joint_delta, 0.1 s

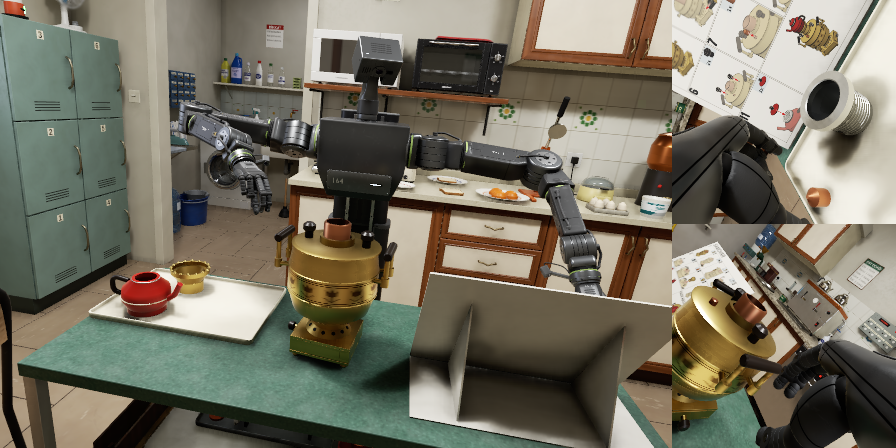R joints 122 76 -124 128 74 -26 24, 483 -190 281, 29 24 -93, 71 59 37, 36, tips 13 15 105, 20 64 106, 5 64 105, -8 33 56, -18 33 50. L joints 92 88 -123 86 71 -21 0, 456 585 68, 4 31 -95, -99 15 0, 49, tips 12 2 104, 12 -84 105, 5 -36 63, -8 -34 55, -18 -33 50. Torso joints 703. Base. Camera 1371 96 532, -95 -12 -29, -15 99 8

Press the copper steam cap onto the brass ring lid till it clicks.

R500500500500500500500501t500500500i500500500m500501500r500500500l500500500 L486487492481510523498484t500488500i500512500m500500500r500500500l500500500
